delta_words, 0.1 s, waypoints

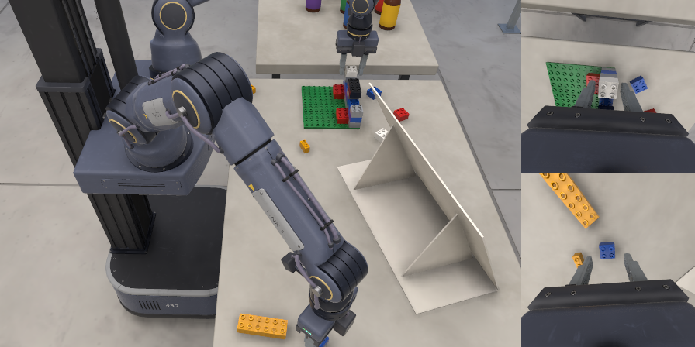R 110 793 319, 0 100 0, 65 0 76, 56. L 270 772 1104, 0 100 1, 100 0 -2, 45. Base. Camera 851, 0 75 67, 100 0 0

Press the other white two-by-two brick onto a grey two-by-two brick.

R down 1 tipaway 0 L right 1 up 15 near 1 ccw 1 B500501500
